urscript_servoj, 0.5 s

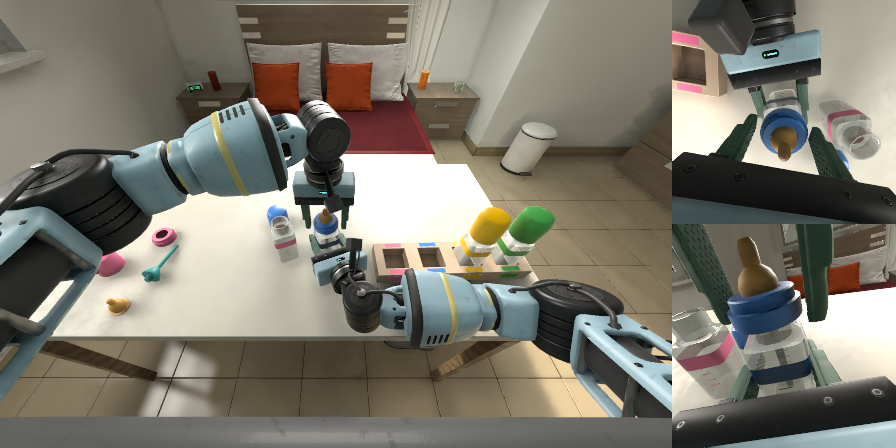R joints 83 22 -94 104 -30 -63 -86, 560 28 53, 91 37 -17, 37 -93 0, 51. L joints 114 12 -85 80 85 -94 -114, 545 22 121, 0 0 -100, 2 100 0, 66. Torso joints 386. Base. Head 0 49. Camera 200 0 506, 66 0 -75, 0 -100 0
servoj([1.4452, 0.3815, -1.6480, 1.8186, -0.5170, -1.1082, -1.5014]) # right
rq_move(136) # right
servoj([1.9868, 0.2115, -1.4776, 1.3916, 1.4775, -1.6357, -1.9844]) # left
rq_move(101) # left
set_torso([0.386])
set_base([0.000, 0.000, 0.0000])
set_head([0.0010, 0.8484])

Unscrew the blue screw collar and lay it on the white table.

servoj([1.4475, 0.3822, -1.6472, 1.8214, -0.5146, -1.1097, -1.5040]) # right
rq_move(162) # right
servoj([1.9987, 0.2127, -1.4916, 1.3926, 1.4885, -1.6256, -2.4408]) # left
set_torso([0.385])
set_base([0.000, 0.000, 0.0001])
